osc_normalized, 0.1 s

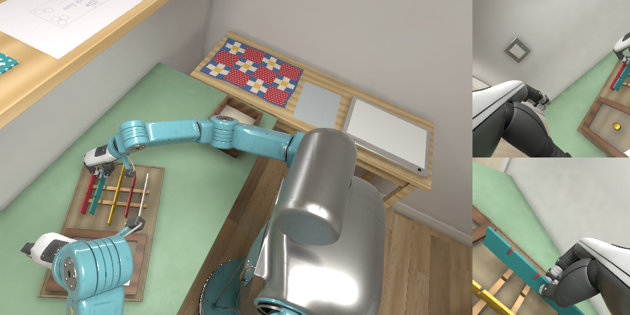R 667 -27 921, 0 0 -100, 94 33 0, 0, tips 15 40 123, 19 53 125, 5 53 125. L 504 260 1156, 0 0 -100, -100 0 0, 96, tips 15 12 123, 21 -106 124, 4 -106 125. Base. Camera 273 341 1779, 4 -58 -81, -92 -33 19

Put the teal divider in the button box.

[-0.019, -0.084, 0.014, -0.001, -0.001, -0.007, 1.00, 0.000, 0.000, 0.000, 0.000, 0.000, 0.000, 0.000, 0.000, 0.000, 0.000, 0.000, 0.000, 0.000, 0.000, 0.000, -1.00, 0.000, 0.000, 0.000, 0.000, 0.000, 0.000, 0.000, 0.000, 0.000, 0.000, 0.000, 0.000]
